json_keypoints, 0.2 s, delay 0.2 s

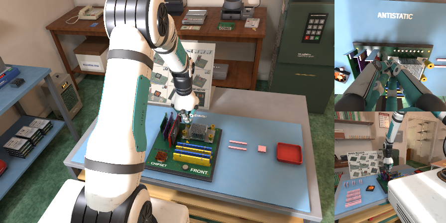R 607 15 88, 3 -1 -100, -79 -61 -2, 4, tips 0 -10 148, 6 -5 150, 10 3 151, 2 9 150, -2 1 148. Base. Camera -115 -197 792, 70 28 -65, 29 -95 -10
{"arm": {"points": [603.7, 15.6, 207.5, 616.9, 22.2, 87.8, 598.1, 7.7, 87.3], "thumb": [0.0, -9.6, 147.8], "index": [6.2, -4.8, 150.4], "middle": [9.7, 3.4, 150.9], "ring": [2.3, 9.5, 150.0], "little": [-2.2, 1.0, 148.1]}, "base": [0.0, 0.0, 0.000]}

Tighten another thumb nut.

{"arm": {"points": [603.3, 11.0, 222.1, 608.6, 18.6, 102.0, 597.3, 2.1, 102.1], "thumb": [0.0, -12.7, 145.9], "index": [14.4, -4.7, 148.0], "middle": [9.9, 9.0, 146.0], "ring": [-4.8, 12.5, 146.8], "little": [-11.3, -4.1, 146.7]}, "base": [0.2, -0.2, -0.001]}
